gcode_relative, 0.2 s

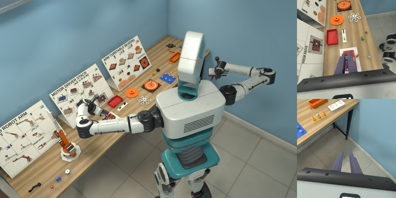R 477 -463 119, 46 -19 -87, -38 -92 0, 25. L 490 402 89, 29 -50 -82, -86 -51 1, 11. Base. Camera -695 461 1403, 66 -21 -72, -35 -94 -4

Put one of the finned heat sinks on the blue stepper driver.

T2 G91 G1 X-0.1 Y0.9 Z-10.7 A0.0 B0.0 C0.0 S0.0
